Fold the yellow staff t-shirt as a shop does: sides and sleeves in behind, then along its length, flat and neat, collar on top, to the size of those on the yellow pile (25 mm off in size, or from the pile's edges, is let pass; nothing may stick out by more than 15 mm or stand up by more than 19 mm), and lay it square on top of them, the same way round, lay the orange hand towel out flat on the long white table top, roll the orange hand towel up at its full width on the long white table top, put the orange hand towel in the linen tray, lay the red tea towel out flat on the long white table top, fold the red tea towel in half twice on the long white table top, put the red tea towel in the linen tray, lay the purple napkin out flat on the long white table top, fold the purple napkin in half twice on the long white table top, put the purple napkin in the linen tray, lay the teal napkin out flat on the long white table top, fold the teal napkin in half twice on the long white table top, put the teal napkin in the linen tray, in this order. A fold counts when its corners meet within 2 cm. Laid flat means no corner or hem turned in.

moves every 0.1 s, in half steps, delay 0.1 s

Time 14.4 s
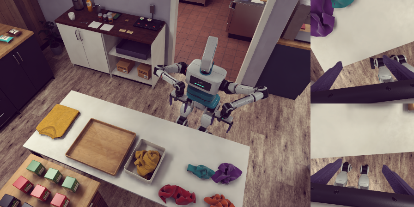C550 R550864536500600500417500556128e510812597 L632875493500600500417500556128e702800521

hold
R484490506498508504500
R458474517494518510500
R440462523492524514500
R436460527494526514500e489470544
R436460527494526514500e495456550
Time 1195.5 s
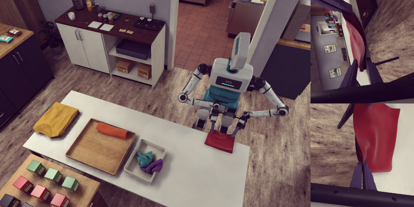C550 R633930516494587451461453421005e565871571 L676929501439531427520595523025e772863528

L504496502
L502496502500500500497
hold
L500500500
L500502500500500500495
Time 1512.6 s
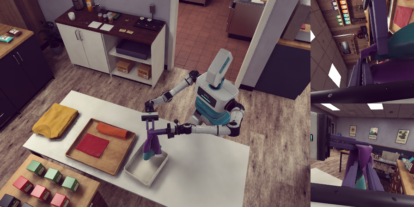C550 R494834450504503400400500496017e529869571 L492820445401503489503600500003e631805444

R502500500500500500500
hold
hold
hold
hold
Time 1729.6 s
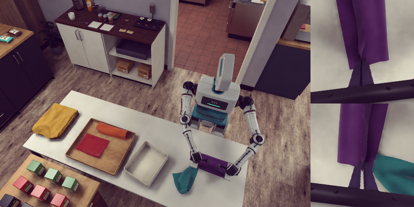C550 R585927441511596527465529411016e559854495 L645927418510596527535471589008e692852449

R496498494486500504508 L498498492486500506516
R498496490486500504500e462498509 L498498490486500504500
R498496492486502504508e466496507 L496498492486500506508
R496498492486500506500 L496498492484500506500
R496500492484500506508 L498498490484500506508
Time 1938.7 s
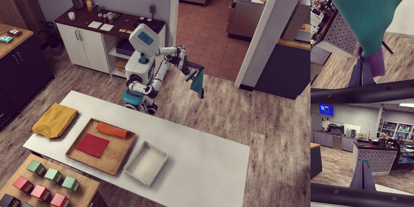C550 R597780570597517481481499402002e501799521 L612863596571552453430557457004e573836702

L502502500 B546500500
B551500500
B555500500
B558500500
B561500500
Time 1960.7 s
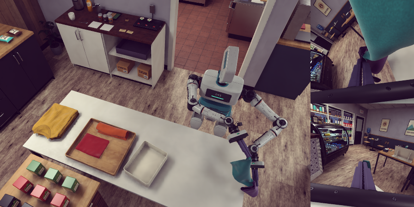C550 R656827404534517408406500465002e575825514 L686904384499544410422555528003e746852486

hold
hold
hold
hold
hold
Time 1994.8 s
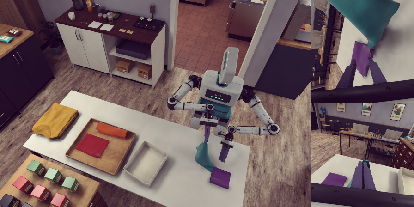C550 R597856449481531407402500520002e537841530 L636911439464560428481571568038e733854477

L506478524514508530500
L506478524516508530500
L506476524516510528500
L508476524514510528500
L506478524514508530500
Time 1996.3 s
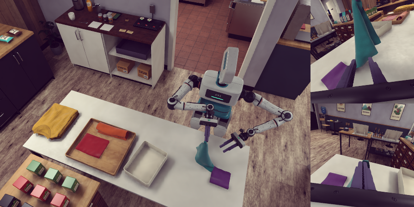C550 R597857449481531407402500520002e537841530 L637899458413533464466512593038e762850504

L496494512508504514500
L498498510508502512500
L496496512506504512500
L500496508504502510500e503542534
L504498502502500506500e502528526
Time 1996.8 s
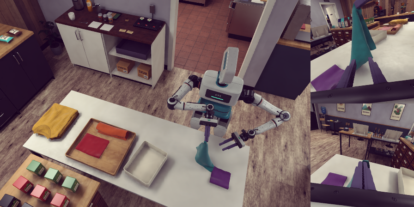C550 R597856449481531407402500520002e537841530 L636897461408525469469502595038e763860511

hold
hold
hold
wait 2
R498504500 L496500502502502498500
R498510498502502500500 L498500502502502494500
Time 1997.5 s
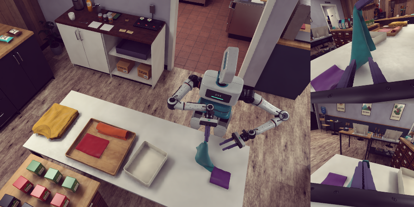C550 R597857449480531407402500520002e537841530 L637898461408524469469501595038e763860511

R498514498 L498498502502500492500
R498512500502500500500 L498500504504502492500
R496512500502500498500 L502500502502502492500
R496512498504502498500 L500500502502500494500
R498510498 L498500502502502494500
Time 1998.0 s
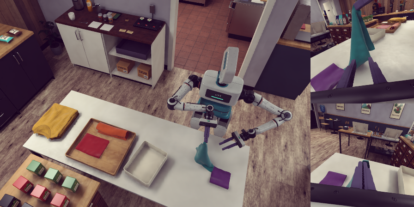C550 R596860449480533408402500521002e537843530 L636897462410531471470501595038e762850505

R500508500 L500500502502502494500
R498508500e498496500 L504500498502500494500
R498508500502500500500 L502500500502500494500
R498508498 L498500502502500494500
R498510498502502500500 L498502504502500494500
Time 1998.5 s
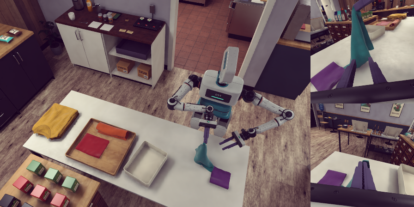C550 R596862449479534408402500522002e537842530 L636897462411536472470501596038e761842501

R498510498502502500500 L502500500502500494500
R498512498 L500502502504502492500
R498514498504502500500 L500502502504502490500
R496516498504502498500 L500500500502502488500e488462484
R496516498504502498500 L500500500502502488500e488468486
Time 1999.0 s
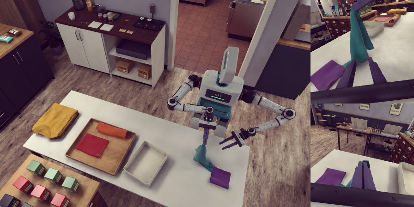C550 R595866448478537410403500524002e537844530 L636897463414543474471501596038e758834497

R490514496 L498504500504502488500e486472484
R486514492504504500500 L494504500504502486500e484474482
R484514490506504498500 L492504502504502486500e480476480
R484518488506504498500 L492506502506504484500e474470476
R478522486506506498500 L490506502506504480500e464458471
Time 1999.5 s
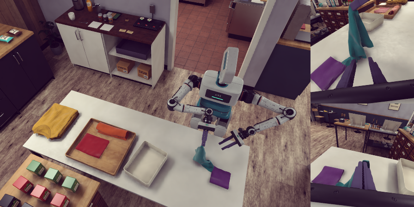C550 R592870446476541412403500526002e537846531 L635898463419555477473501596038e753826492

R474526484508506498500 L486506502506504476500e453450467
R472528482510506498500 L486506502506504476500e447446467
R474528482510506498500 L488504502506504476500e446446471
R474526484508508498500 L490504502508504476500e446454475
R474526484508508496500 L484508502508504474500e442464473
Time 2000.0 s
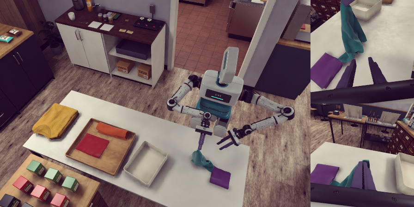C550 R585877442472548417405499532002e536847531 L632899463433572483478501597038e739812483

R474524482508506496500 L474514502506506472500e431474467
R472522482506504498500 L470518503506506472500e423486465
R472524484506504498500 L468518503506504472500e423494467
R474524484506506498500 L468516503504504472500e423502469
R474522484506506498500 L470516503504506472500e424508471
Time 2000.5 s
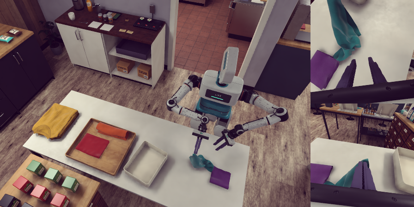C550 R577884437469554422407500537002e536849532 L624903464454588491482501598038e719809475

R476522484508506496500 L470516501506506472500e420506477
R476522484508506496500 L470516501506504472500e414502483
R476522484506504498500 L470514503504504472500
R474522486506504498500 L470514503504506472500
R478518490506504498500 L476510502504504478500
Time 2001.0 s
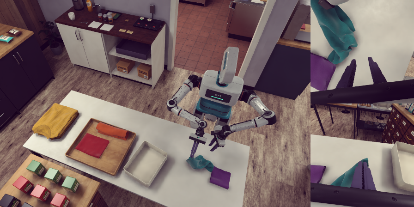C550 R570890433466560427409500542002e536850532 L616907464479598497488501599038e695810471

hold
L498500500
hold
hold
hold
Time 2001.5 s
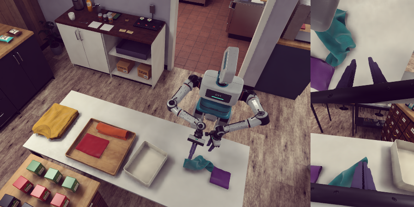C550 R568892432466562429410499543002e536850532 L614908465486599498489500599038e691811471

hold
hold
hold
R498500500500490500500 L490504490500504504504
R496500500500480500500 L480508480500508506500
R494500500500476500500 L478510476500510508500
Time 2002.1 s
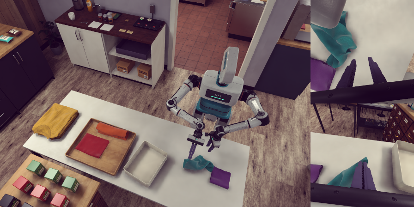C550 R568892432471562427407499536002e533850534 L612909463484599499492500600038e690813470

R496500500500474500500 L478510476498510508500
R496500502500474498500e467490533 L478510476498508508500
R496500502500474498500 L476510476500508508500
R494500502500474500500 L476510476500510508500e494518496
R496498502498478500500 L478510478498508508500
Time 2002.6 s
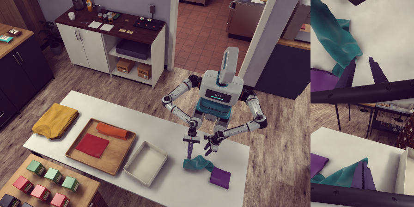C550 R567892432490562422401500513002e525848543 L605912456477597500501500600042e689819468

R498498502498486500500 L488506488498504506500
L496502496
hold
hold
L500498500
R500490500e500488498 L500488500e500488500
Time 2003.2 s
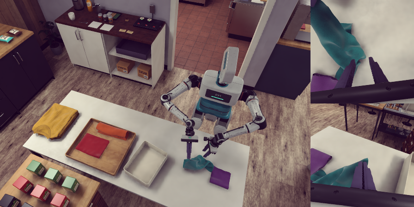C550 R566892433495561421400500507002e523848545 L604913454474597500503501600042e689820468

R500472500e500472498 L500472500e500472500
R500458500e500460500 L502460500e500460500
R500456500e500456500 L502456502e500456500
R500462500e500458500 L500462500e498460500
R500474500e500472500 L500476500e498474500
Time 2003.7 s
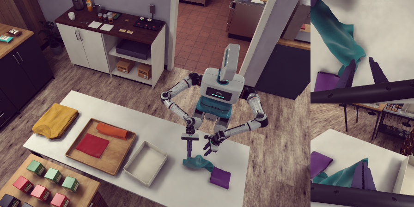C550 R566882432495561421400500507002e523838545 L604903454474597500503501600042e689810468

hold
hold
hold
hold
hold
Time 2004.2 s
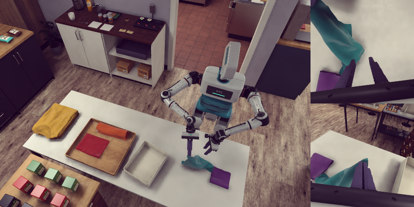C550 R566880432495561421400500507002e523836545 L604901454474597500503501600042e689809468

hold
hold
R514488506494502500500 L522496508498492512500
R530474511488504500500 L544494515496482526497
R538468513486504502500 L554492521497478532507
R536470511486504502500 L552492525499478530500e614510512
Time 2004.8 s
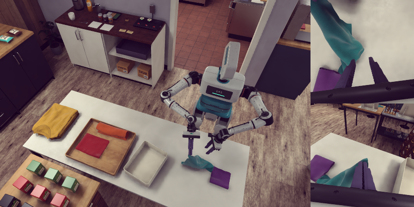C550 R571877434493556418400500508002e524838545 L610901456462592495494503600042e705806469

R532472511484504500500 L550494525499478530500e620540516
R532472511484506498500 L550494521499478530500e614548526
R530474509486510488500 L538496515496482526500e588542527
R524480506490514478500 L524500510494486520500
R518482504490514472500 L516500506492488518500
